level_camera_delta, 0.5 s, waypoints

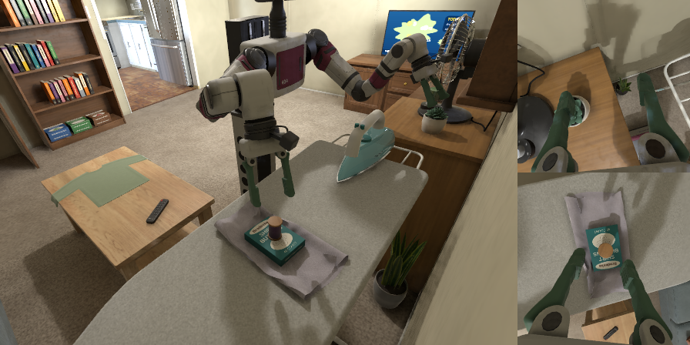R 7 360 445, 12 94 -32, -93 0 -36, 58. L 609 377 949, 40 78 -48, -73 -5 -68, 100. Camera 1367, -3 57 82, 100 6 0

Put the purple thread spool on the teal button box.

R494442559501500500500 L500500500500500500500
